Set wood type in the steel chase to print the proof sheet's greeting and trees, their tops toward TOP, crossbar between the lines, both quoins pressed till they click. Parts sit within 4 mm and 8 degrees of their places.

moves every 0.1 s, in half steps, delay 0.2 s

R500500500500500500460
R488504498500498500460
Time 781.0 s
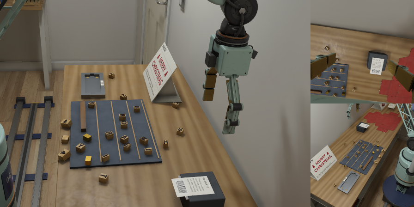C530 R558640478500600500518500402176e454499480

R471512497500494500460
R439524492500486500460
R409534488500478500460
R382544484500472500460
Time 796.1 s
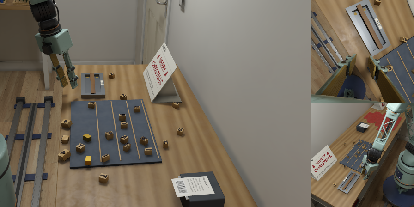C530 R417684601524597508585483451045e380496548

R490502490
hold
hold
hold
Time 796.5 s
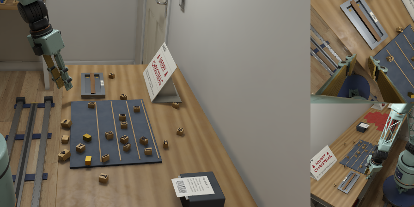C530 R414684597529596506578480441045e376495547

hold
hold
B499499500
B494495500
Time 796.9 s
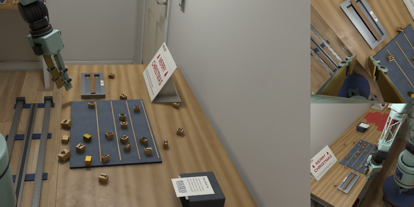C530 R414684597528596505578480441045e376495547

B487489500
B479481500
R501500498 B471475500
B465470500
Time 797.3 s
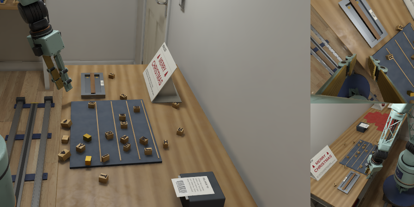C530 R414684594528596505578480441045e377495544

B460465500
B455461500
B450458500
B448455500
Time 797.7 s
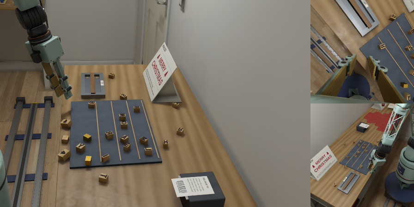C530 R418684576528596505578480441045e380495527

B446453500
B445453500
B445453500
B447454500
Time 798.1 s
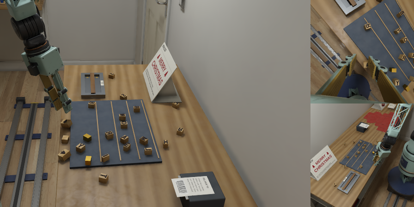C530 R422684552528596505578480441045e385495499

B450456500
B453459500
B457464500
B463468500
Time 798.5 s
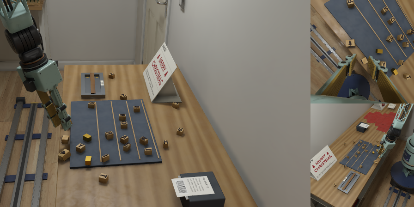C530 R428684520528596505578480441045e390495470

B470473500
B476480500
B483486500
B492492500
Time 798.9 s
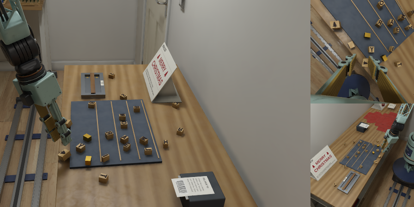C530 R432684499528596506578481441045e394495449

hold
hold
hold
hold
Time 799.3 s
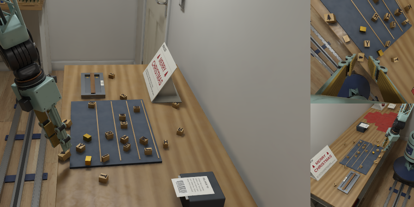C530 R433684493528596506579481441045e395495443

hold
R500508500
R500518500500502500500
R502524501
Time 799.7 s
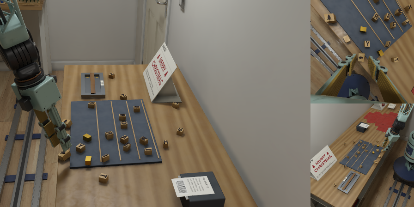C530 R433684493528596505578480441045e395495444

R502522501502502501491
R502518501
R503516500
R504516501
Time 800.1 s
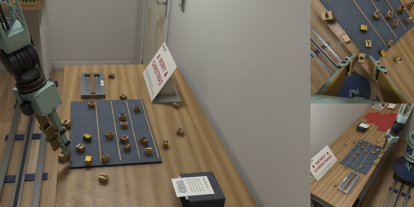C530 R433689493528596505578481440045e397497448

R504516501
R504512501
R503506500500500500481
hold
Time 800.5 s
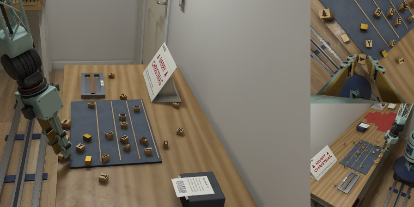C530 R434692493527596505578481440036e399499452

R500502500
hold
hold
R500490500
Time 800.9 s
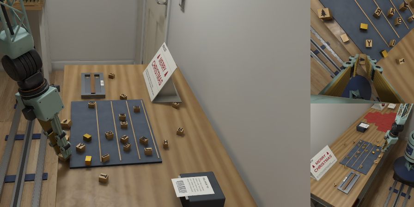C530 R434693493527596505578481440024e399500453

R500476503498500499490
R501458511500498500500
R504450529499494502500
R509458562499488504500
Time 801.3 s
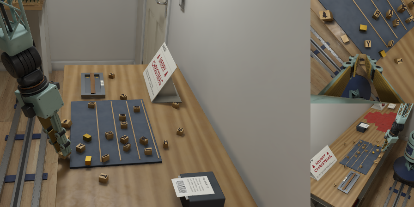C530 R434690494528596505578481440024e398498450

R514478594498482506500
R519494616497478507500
R520498627498474509500
R521500636501472508500
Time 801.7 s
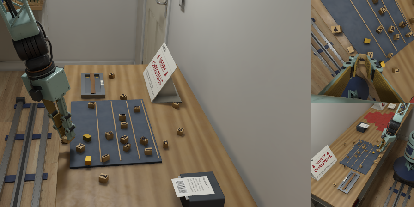C530 R436682508524597505584482448024e397497447

R523500640502472510500
R523502643502472507500
R525502644501470508500
R523504645501470508500
